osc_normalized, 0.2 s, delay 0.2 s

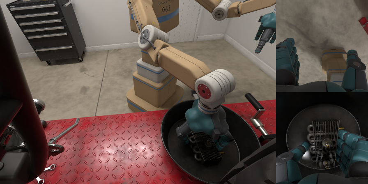R 634 -568 34, 6 3 -100, 69 72 6, 85, tips 0 -53 180, 43 58 184, 14 58 184, -14 58 184, -43 58 184. L 661 242 105, 0 0 -100, 0 -100 0, 156, tips 0 97 180, 43 -93 183, 14 -93 183, -14 -93 183, -43 -93 183. Camera 671 -911 559, -52 51 -69, 74 66 -8

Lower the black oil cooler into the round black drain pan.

[0.000, 0.000, 0.000, 0.000, 0.000, 0.000, -0.65, 0.000, -0.018, 0.008, 0.000, -0.013, 0.007, 0.000, 0.006, 0.001, 0.000, -0.013, 0.007, 0.000, 0.000, 0.001, 0.000, 0.000, 0.000, 0.000, 0.000, 0.000, -1.00, 0.000, 0.000, 0.000, 0.000, 0.000, 0.000, 0.000, 0.000, 0.000, 0.000, 0.000, 0.000, 0.000, 0.000, 0.000]
